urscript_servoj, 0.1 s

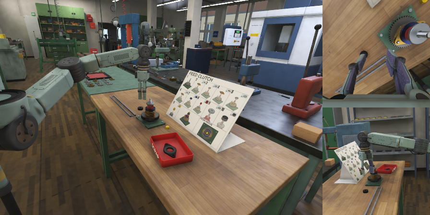R joints -60 108 87 62 74 101 32, 779 285 983, -1 -1 -100, -59 -81 1, 55. Torso joints 618. Base. Camera 406 -575 1304, 46 80 -39, 87 -49 4
servoj([-1.0461, 1.8912, 1.5211, 1.0820, 1.2983, 1.7663, 0.5624])
rq_move(137)
set_torso([0.618])
set_base([0.000, 0.000, 0.0000])

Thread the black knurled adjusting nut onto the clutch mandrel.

servoj([-1.0486, 1.8592, 1.5782, 1.0069, 1.3189, 1.7145, 0.2649])
set_base([0.000, 0.000, 0.0003])
